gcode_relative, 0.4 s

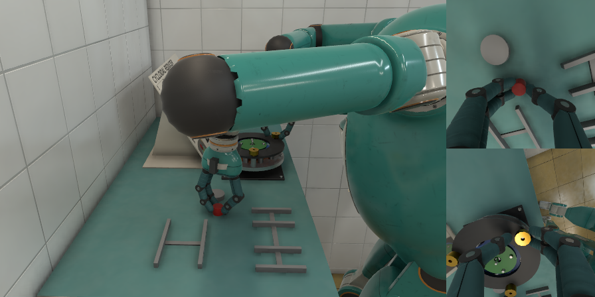R 353 -92 91, 0 0 -100, -99 -16 0, 27, tips 0 -23 145, 12 21 146, -12 21 146. L 364 232 22, 7 0 -100, -100 3 -7, 14, tips 0 16 146, 12 -16 146, -12 -15 147. Base. Camera 41 829 452, 43 -81 -39, -89 -46 0

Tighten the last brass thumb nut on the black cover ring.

T1 G91 G1 X-0.5 Y1.7 Z0.9 A0.0 B0.1 C50.9 S27.2
T2 G91 G1 X0.0 Y0.0 Z0.0 A0.0 B0.0 C0.0 S0.0
